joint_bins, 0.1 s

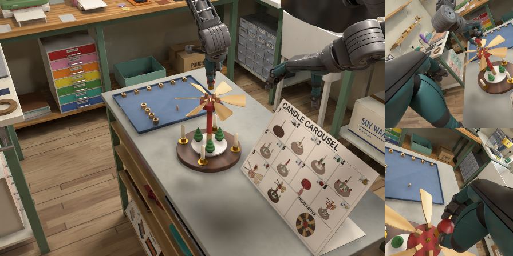R joints 91 9 -110 90 105 -105 -159, 407 -48 312, -1 0 -100, -52 -85 1, 21, tips 15 28 124, 24 65 125, 6 64 124, -11 42 56. L joints 45 102 -49 120 136 -53 -62, 400 344 460, 7 -16 -98, -40 90 -18, 96, tips 15 12 123, 21 -106 124, 4 -106 125, -13 -107 122. Torso joints 687. Base. Camera 1013 968 956, -38 -72 -58, -88 47 -1

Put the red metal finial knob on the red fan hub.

125 127 128 126 125 128 127 17 128 128 128 128 128 128 128 128 128 128 128 128 128 128 128 128 128 128 128 255 128 128 128 128 128 128 128 128 128 128 128 128 128 128 128 128
